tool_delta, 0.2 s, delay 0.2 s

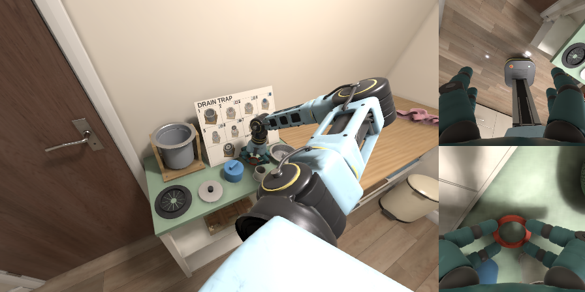R 164 560 512, 0 100 0, 94 0 -34, 33, tips 19 -25 110, 19 25 110, -19 23 110, -19 -23 109. L -403 236 51, 0 100 0, 57 0 82, 112, tips 19 66 131, 19 -66 131, -19 -66 131, -19 66 131. Base. Head -56 41. Camera 567, 0 66 75, 100 0 0

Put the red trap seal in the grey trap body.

R499499454500500500484t500504498i500494497m500495497r500504498 L500499500500500500500 B500500500
